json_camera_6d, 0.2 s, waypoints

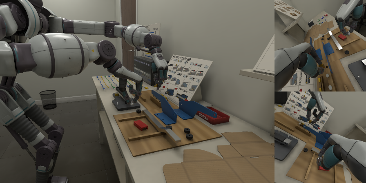R -25 38 799, 3 95 31, 96 -12 25, 1, tips 21 43 153, 24 73 154, 9 55 79. L 122 -48 984, -2 94 34, -47 -31 83, 0, tips 22 -44 153, 24 -74 155, 9 -56 79. Camera 385, 0 -96 -30
{"right": {"position": [-0.025, 0.038, 0.799], "rotation": [-0.277, -0.290, 0.916, 0.960, -0.117, 0.253], "gripper": 0.001, "thumb": [0.021, 0.043, 0.153], "index": [0.024, 0.073, 0.154], "middle": [0.009, 0.055, 0.079]}, "left": {"position": [0.122, -0.048, 0.984], "rotation": [-0.883, 0.141, -0.448, -0.469, -0.313, 0.826], "gripper": 0.000, "thumb": [0.022, -0.044, 0.153], "index": [0.024, -0.074, 0.155], "middle": [0.009, -0.056, 0.079]}}

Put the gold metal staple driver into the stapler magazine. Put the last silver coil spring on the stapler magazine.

{"right": {"position": [-0.027, 0.028, 0.811], "rotation": [-0.277, -0.288, 0.917, 0.960, -0.117, 0.253], "gripper": 0.000, "thumb": [0.023, 0.052, 0.150], "index": [0.025, 0.064, 0.151], "middle": [0.009, 0.055, 0.079]}, "left": {"position": [0.092, -0.063, 1.014], "rotation": [-0.880, 0.138, -0.454, -0.473, -0.309, 0.825], "gripper": 0.000, "thumb": [0.023, -0.054, 0.150], "index": [0.026, -0.063, 0.152], "middle": [0.009, -0.056, 0.079]}}
